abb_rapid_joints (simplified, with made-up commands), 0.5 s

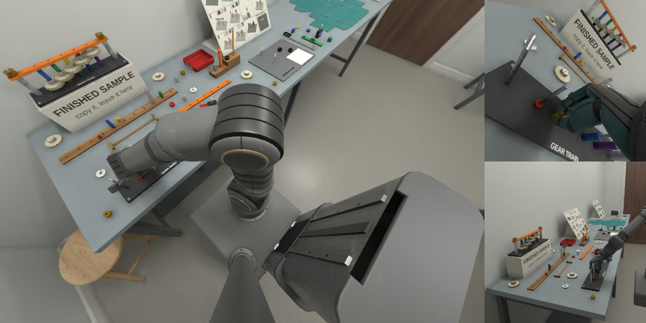R joints -12 -5 26 132 -45 36 81, 382 167 31, -2 -3 -100, 99 -17 -1, 6, tips 12 30 104, 20 49 105, 5 48 105. Torso joints 420. Base. Camera -18 114 551, 31 -32 -90, -72 -69 0
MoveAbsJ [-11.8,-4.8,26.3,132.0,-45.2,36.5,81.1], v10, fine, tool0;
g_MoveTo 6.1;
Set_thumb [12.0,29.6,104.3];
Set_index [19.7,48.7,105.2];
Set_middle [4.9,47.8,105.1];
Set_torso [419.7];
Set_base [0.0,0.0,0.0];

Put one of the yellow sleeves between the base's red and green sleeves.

MoveAbsJ [-12.6,-8.5,24.8,129.4,-38.0,39.9,72.7], v40, fine, tool0;
g_MoveTo 14.2;
Set_thumb [12.0,24.7,104.5];
Set_index [19.8,51.8,105.4];
Set_middle [4.9,51.3,105.5];
